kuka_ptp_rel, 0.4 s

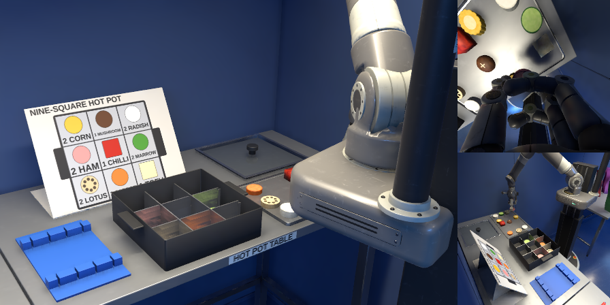R joints 42 47 -23 102 16 42 50, 329 -480 118, -2 -2 -100, -77 -64 2, 49, tips 0 -59 186, 30 -26 118, 0 13 190, -30 -25 119. Torso joints 925. Base. Camera -329 878 725, 61 -70 -38, -75 -67 3

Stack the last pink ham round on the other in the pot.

PTP_REL {A1 -9.59, A2 -6.88, A3 -1.41, A4 10.35, A5 1.92, A6 -4.10, A7 7.09}
GRIP(45.3)
